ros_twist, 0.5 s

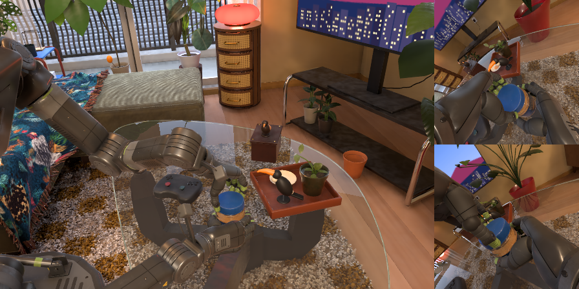R 614 86 60, 17 93 -34, 98 -17 1, 69, tips 15 7 125, 20 90 126, 4 90 126, -13 90 122, -27 86 110. L 613 89 112, 0 -1 -100, -84 -54 0, 64, tips 16 -9 125, 21 -89 125, 3 -87 125, -12 -82 122, -27 -84 110. Camera 541 -584 680, 7 86 -51, 99 -12 -6

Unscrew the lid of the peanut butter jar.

right_twist: {linear: {x: 0.000, y: -0.001, z: 0.000}, angular: {x: 0.00, y: 0.00, z: 0.00}}
right_gripper: {position: 0.054}
right_thumb: {thumb_x: 0.000, thumb_y: 0.000, thumb_z: 0.000}
right_index: {index_x: 0.000, index_y: 0.000, index_z: 0.000}
right_middle: {middle_x: 0.000, middle_y: 0.000, middle_z: 0.000}
right_ring: {ring_x: 0.000, ring_y: 0.000, ring_z: 0.000}
right_little: {little_x: 0.000, little_y: 0.000, little_z: 0.000}
left_twist: {linear: {x: 0.000, y: 0.002, z: 0.003}, angular: {x: 0.01, y: 0.00, z: -0.12}}
left_gripper: {position: 0.070}
left_thumb: {thumb_x: -0.008, thumb_y: 0.097, thumb_z: 0.022}
left_index: {index_x: 0.003, index_y: -0.059, index_z: 0.006}
left_middle: {middle_x: -0.004, middle_y: -0.033, middle_z: 0.004}
left_ring: {ring_x: 0.000, ring_y: -0.007, ring_z: 0.000}
left_little: {little_x: 0.002, little_y: 0.000, little_z: 0.000}
